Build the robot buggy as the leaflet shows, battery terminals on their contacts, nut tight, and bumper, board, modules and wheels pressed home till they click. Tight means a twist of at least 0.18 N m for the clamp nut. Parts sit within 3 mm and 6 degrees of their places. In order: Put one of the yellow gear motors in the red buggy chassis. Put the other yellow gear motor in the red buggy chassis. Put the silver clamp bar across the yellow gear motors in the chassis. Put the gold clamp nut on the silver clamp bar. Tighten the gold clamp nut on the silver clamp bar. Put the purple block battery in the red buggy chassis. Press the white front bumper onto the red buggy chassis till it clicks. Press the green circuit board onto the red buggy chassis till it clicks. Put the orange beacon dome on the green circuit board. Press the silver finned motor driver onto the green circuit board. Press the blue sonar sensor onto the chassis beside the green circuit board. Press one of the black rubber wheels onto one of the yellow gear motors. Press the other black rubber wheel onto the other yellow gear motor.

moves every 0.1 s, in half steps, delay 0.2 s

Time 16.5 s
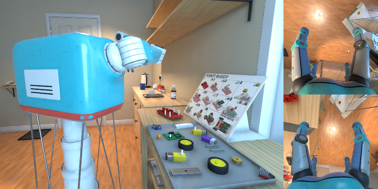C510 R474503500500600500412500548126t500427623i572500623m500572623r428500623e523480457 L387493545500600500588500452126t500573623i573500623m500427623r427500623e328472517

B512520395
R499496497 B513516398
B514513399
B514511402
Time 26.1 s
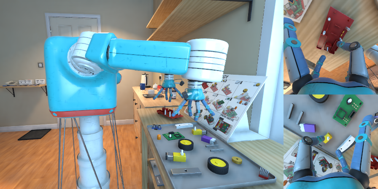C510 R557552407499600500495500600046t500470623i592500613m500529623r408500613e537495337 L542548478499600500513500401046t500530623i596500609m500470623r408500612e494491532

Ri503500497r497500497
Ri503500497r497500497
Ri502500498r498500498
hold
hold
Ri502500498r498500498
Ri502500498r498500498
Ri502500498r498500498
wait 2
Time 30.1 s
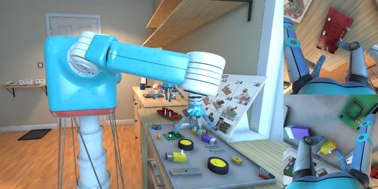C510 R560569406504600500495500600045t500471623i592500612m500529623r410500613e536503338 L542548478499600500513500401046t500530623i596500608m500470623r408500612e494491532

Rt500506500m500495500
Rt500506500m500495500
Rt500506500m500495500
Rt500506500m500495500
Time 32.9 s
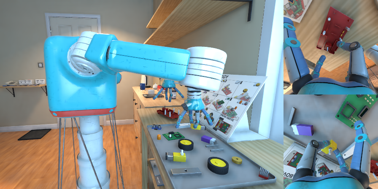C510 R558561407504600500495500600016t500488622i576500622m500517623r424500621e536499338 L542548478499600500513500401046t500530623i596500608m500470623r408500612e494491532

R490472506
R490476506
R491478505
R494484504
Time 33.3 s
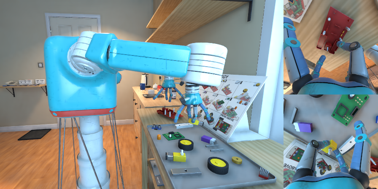C510 R557556409505600500495500600016t500488622i576500622m500517623r424500621e537497338 L542548478499600500513500401046t500530623i596500608m500470623r408500612e494491532

R496488503
hold
hold
hold
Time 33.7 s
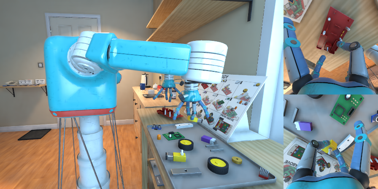C510 R556554409504600500495500600016t500488622i576500622m500517623r424500621e537496339 L542548478499600500513500401046t500530623i596500608m500470623r408500612e494491532

R494494504505500498500t500518489m500472481 L498494495498500499500
R491490509512500499500t500523484m500465473 L497492492496500498500
R487486514516500499500t500524483m500464472 L496488489494500499500
R482486518521500497500 L497484488492498498500
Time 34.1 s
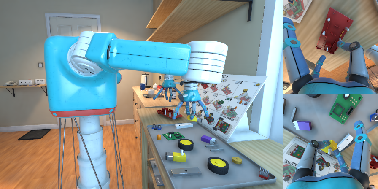C510 R555553411505600505495496600016t500488622i576500622m500517622r424500621e537496338 L542547477500600498513498401046t500530623i596500608m500470623r408500612e494491532

R481482522528500498500r501500500 L499482484490498497500
R480480523530500499500 L497482483490498497500
R479480525530500499500 L497482483489500499500
R478480527530500497500 L495480482487500498500
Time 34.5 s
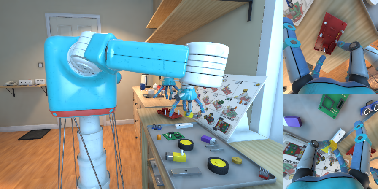C510 R551550416507597523495477597015t500488622i576500622m500517622r425500622e535498332 L542544473501600491514491401046t500530623i596500608m500470623r408500612e494491533

R477480524530500497500 L498480481488498497500
R477478524531498500500 L498480481490498497500
R478478527531498500500e486510478 L497482483489498499500
R478480527530500497500 L495480482487498498500
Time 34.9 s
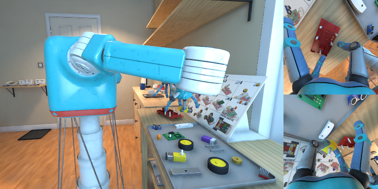C510 R547546422508589545494455589015t500488622i576500622m500516622r425500621e531501327 L541540469503599483514483403046t500530623i596500608m500470623r408500612e493491534

R475484528530500497500 L495480482488500497500
R474488530530500497500 L495480482490500497500
R475490532530500499500 L498480481489498499500
R476492535530500499500 L498480481487498498500
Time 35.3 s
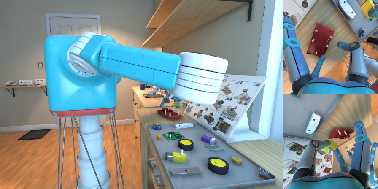C510 R542543429510576564493436577015t500488622i576500622m500516622r425500621e528506323 L541537465504597475515474404046t500530623i596500608m500470623r408500612e493491534

R473496536532500498500 L497480483487498498500
R472496535530500497500 L497480483490498497500
R472494535530500497500 L498480481490500497500
R474494534530500499500 L498480481490500497500
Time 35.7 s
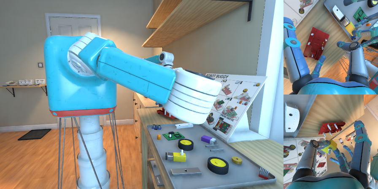C510 R537542438511559580492421560015t500488622i576500622m500516622r425500621e525516324 L540533461506594466516466407046t500530623i596500608m500470623r408500612e492491535

R477496529527500500500 L497482483490498497500
R481496522521500497500 L496484485492498498500
R486496515514500498500 L498488490494500499500
R490496511512500499500 L499490493
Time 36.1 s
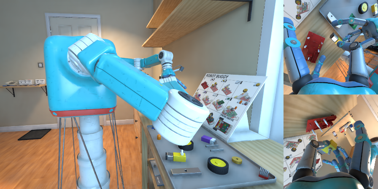C510 R532541445512542590490410543015t500488622i576500622m500516622r425500621e520527325 L540530458507591460516459410046t500530623i596500608m500470623r408500612e492492535

R495496506
hold
hold
hold
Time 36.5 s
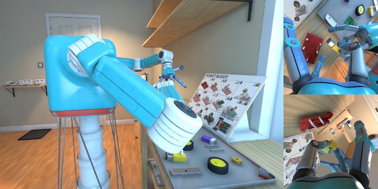C510 R531541446512537592490408539015t500488622i576500622m500516622r425500621e518530326 L540529457507591458516458411046t500530623i596500608m500470623r408500612e492492535

L499500497
L498506495
L499510493
L501512489500498500500
L502516487
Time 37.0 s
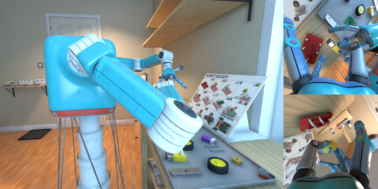C510 R531541446512538592490408539015t500488622i576500622m500516622r425500621e518530326 L540530456507591459516458411046t500530623i596500608m500470623r408500612e493493534

L499520488
L499520488
L499518488
L499516488
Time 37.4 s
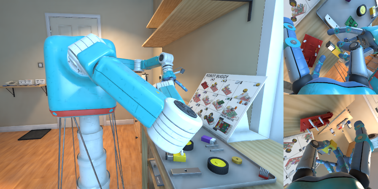C510 R531541446512538592490408539015t500488622i576500622m500516622r425500621e518530326 L541535454507591459517458411046t500530623i596500608m500470623r408500612e493495532

L500512491
L501508494
L500504496
hold
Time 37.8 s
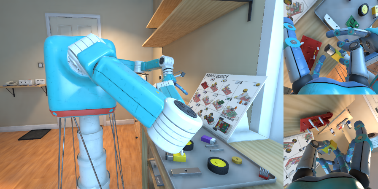C510 R531541446512538592490408539015t500488622i576500622m500516622r425500621e518530326 L541539451507591459517458411046t500530623i596500608m500470623r408500612e494497531

L498498499
hold
hold
hold
L497496501
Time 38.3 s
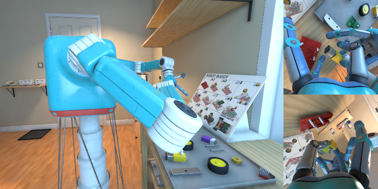C510 R531541446512538592490408539015t500488622i576500622m500516622r425500621e518530326 L541540451507591459517458411046t500530623i596500608m500470623r408500612e494498531

L496494503
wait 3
Lt500495500m500505500
hold
Lt500495500m500505500
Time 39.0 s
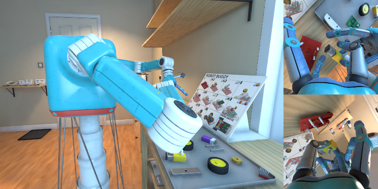C510 R531541446512538592490408539015t500488622i576500622m500516622r425500621e518530326 L541539451507591459517458411046t500530623i596500608m500470623r408500612e494497531

Lt500495500m500505500
Lt500495500m500505500
Lt500495500m500505500
Lt500495500m500505500
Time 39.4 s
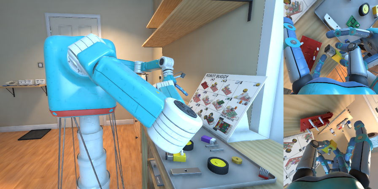C510 R531541446512538592490408539015t500488622i576500622m500516622r425500621e518530326 L541539451507591459517458411034t500523623i596500608m500476623r408500612e494497531

Lt500495500m500505500
Lt500495500m500505500
Lt500495500m500505500
Lt500495500m500506500
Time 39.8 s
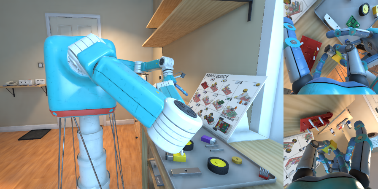C510 R531541446512538592490408539015t500488622i576500622m500516622r425500621e518530326 L541539451507591459517458411022t500517623i596500608m500481623r408500612e494497531

Lt500495500m500506500
Lt500499499m500502499
Lt500489494i498500502m500516491r497500498
Lt500480486i496500504m500529478r499500500
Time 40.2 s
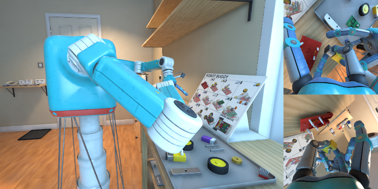C510 R531541446512538592490408539015t500488622i576500622m500516622r425500621e518530326 L541539451507591459517458411015t500513624i596500608m500485624r408500612e494497531

Lt500474481i495500504m500536470r503500502
Li495500504m500534471r506500505
Li495500504m500534472r506500504
Li495500504r503500502
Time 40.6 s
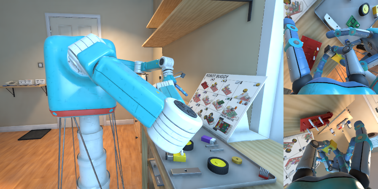C510 R531541446512538592490408539015t500488622i576500622m500516622r425500621e518530326 L541539451507591459517458411012t500512622i592500612m500487622r409500613e494497531

Li494500504r502500501
Li494500504r504500503
hold
Li494500503r504500503
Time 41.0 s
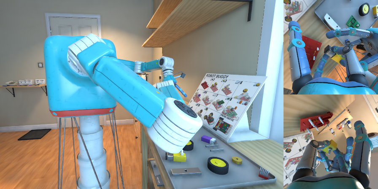C510 R531541446512538592490408539015t500488622i576500622m500516622r425500621e518530326 L541539451507591459517458411011t500512622i586500616m500487622r414500617e494497531

Lr500500499
hold
Li495500502
hold
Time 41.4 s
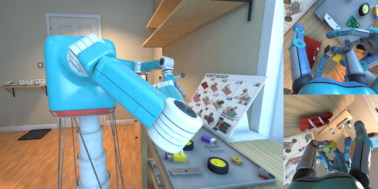C510 R531541446512538592490408539015t500488622i576500622m500516622r425500621e518530326 L541539451507591459517458411011t500512622i580500620m500487622r418500619e494497531

hold
Rt500513493m500479489
Rt500499500m500499500
Rt500498500m500501500
Rt500498500m500502500
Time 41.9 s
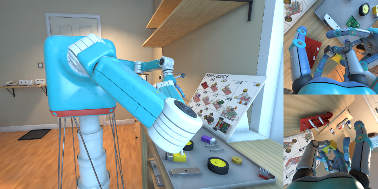C510 R531541446512538592490408539016t500487623i576500622m500517623r425500621e518530326 L541539451507591459517458411011t500512622i576500621m500487622r419500620e494497531

Rt500497499m500503499
Rt500491500i506500497m500508500r494500497
Rt500490500i512500494m500508500r490500495
Ri512500493m500505500r485500491
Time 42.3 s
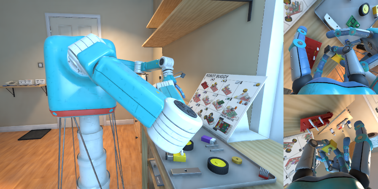C510 R531541446512538592490408539025t500482623i576500622m500521623r425500621e518530326 L541539451507591459517458411011t500512622i576500621m500487622r419500620e494497531

Rt500497500i511500493m500501500r488500493
Ri506500495r488500492
Ri506500495
Ri505500496r494500496
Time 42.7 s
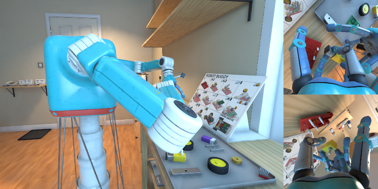C510 R531541446512538592490408539037t500475623i588500615m500525623r410500613e518530326 L541539451507591459517458411011t500512622i576500621m500487622r419500620e494497531

hold
hold
R499494493
R498492486i503500497r499500499
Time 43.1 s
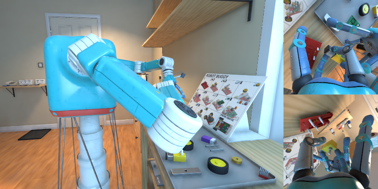C510 R531541446512538592490408539037t500475623i591500613m500525623r404500609e518530326 L541539451507591459517458411011t500512622i576500621m500487622r419500620e494497531

R500488478i503500497
R502484472
R504482469i504500497
R503482466
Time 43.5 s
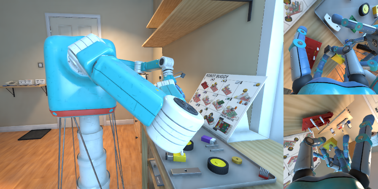C510 R532539442512538592490408539037t500475623i590500614m500525623r405500609e517526321 L541539451507591459517458411011t500512622i576500621m500487622r419500620e494497531

R503482470i503500497
R502484477i503500497
R502488483i503500497
R502490487
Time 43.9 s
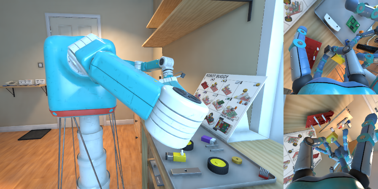C510 R533536436512538592490408539037t500475623i592500612m500525623r405500609e516520315 L541539451507591459517458411011t500512622i576500621m500487622r419500620e494497531

hold
hold
Ri502500498
hold
